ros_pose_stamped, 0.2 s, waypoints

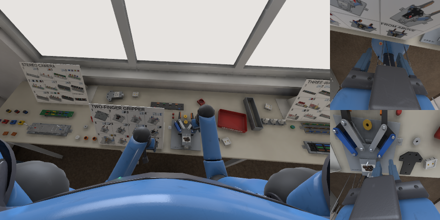R 428 -189 100, 0 -1 -100, 23 -97 1, 23. L 305 107 101, 0 0 -100, -5 -100 0, 72. Base. Camera 98 2 886, 51 1 -86, 2 -100 0
right_pose: {position: {x: 0.4278, y: -0.1894, z: 0.1000}, orientation: {x: 0.993, y: 0.115, z: -0.001, w: 0.004}}
right_gripper: {position: 0.0227}
left_pose: {position: {x: 0.3055, y: 0.1074, z: 0.1014}, orientation: {x: -1.000, y: 0.024, z: -0.001, w: 0.002}}
left_gripper: {position: 0.0721}
base: {forward: 0.0000, left: 0.0000, turn_left: 0.000}

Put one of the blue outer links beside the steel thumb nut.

right_pose: {position: {x: 0.4467, y: -0.1398, z: 0.1003}, orientation: {x: 0.984, y: 0.178, z: 0.000, w: -0.001}}
left_pose: {position: {x: 0.3054, y: 0.1075, z: 0.1014}, orientation: {x: -1.000, y: 0.024, z: -0.001, w: 0.001}}
base: {forward: 0.0001, left: -0.0002, turn_left: 0.000}
